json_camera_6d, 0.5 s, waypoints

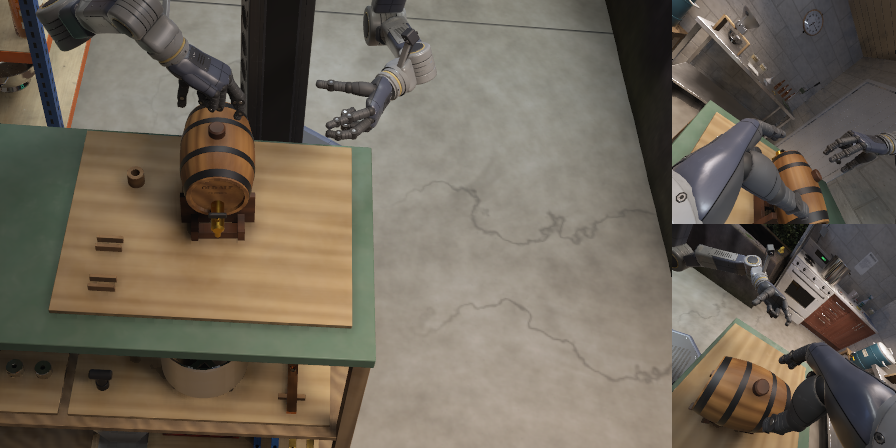R -225 -213 1686, -9 59 80, 99 13 2, 84, tips 14 -3 124, 28 94 128, 5 98 129, -10 42 63, -21 39 57. L -16 -221 1780, -98 9 -18, -18 -80 57, 96, tips 15 12 123, 24 -102 126, 6 -106 125, -10 -40 66, -21 -39 60. Base. Camera 1543, 9 -59 -80
{"right": {"position": [-0.225, -0.213, 1.686], "rotation": [0.091, -0.794, 0.601, 0.992, 0.127, 0.018], "gripper": 0.084, "thumb": [0.014, -0.003, 0.124], "index": [0.028, 0.094, 0.128], "middle": [0.005, 0.098, 0.129], "ring": [-0.010, 0.042, 0.063], "little": [-0.021, 0.039, 0.057]}, "left": {"position": [-0.016, -0.221, 1.780], "rotation": [0.092, -0.590, -0.802, -0.181, -0.802, 0.569], "gripper": 0.096, "thumb": [0.015, 0.012, 0.123], "index": [0.024, -0.102, 0.126], "middle": [0.006, -0.106, 0.125], "ring": [-0.010, -0.040, 0.066], "little": [-0.021, -0.039, 0.060]}, "base": [0.000, 0.000, 0.000]}

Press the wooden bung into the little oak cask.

{"right": {"position": [-0.289, -0.216, 1.666], "rotation": [0.092, -0.795, 0.599, 0.991, 0.129, 0.019], "gripper": 0.096, "thumb": [0.015, -0.013, 0.122], "index": [0.025, 0.107, 0.124], "middle": [0.005, 0.107, 0.127], "ring": [-0.010, 0.041, 0.065], "little": [-0.021, 0.039, 0.059]}, "left": {"position": [-0.017, -0.221, 1.781], "rotation": [0.091, -0.590, -0.802, -0.181, -0.802, 0.569], "gripper": 0.096, "thumb": [0.015, 0.012, 0.123], "index": [0.024, -0.106, 0.124], "middle": [0.007, -0.106, 0.125], "ring": [-0.010, -0.040, 0.066], "little": [-0.022, -0.039, 0.059]}, "base": [0.000, 0.000, 0.000]}
